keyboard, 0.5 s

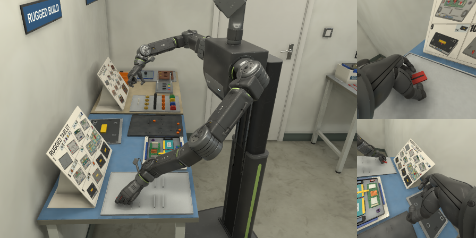R -205 573 1486, 21 95 -23, -73 0 -68, 30, tips 13 10 91, 13 69 91, 6 37 62, -9 34 55, -18 33 50. L -215 872 942, -44 86 26, 51 0 86, 20, tips 14 -17 90, 14 -62 91, 6 -37 62, -8 -34 55, -18 -33 50. Base. Camera 875, 1 46 89, 100 -3 0

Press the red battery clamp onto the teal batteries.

R> x1 L> x10 thumb 1 -3 1 index 1 8 0
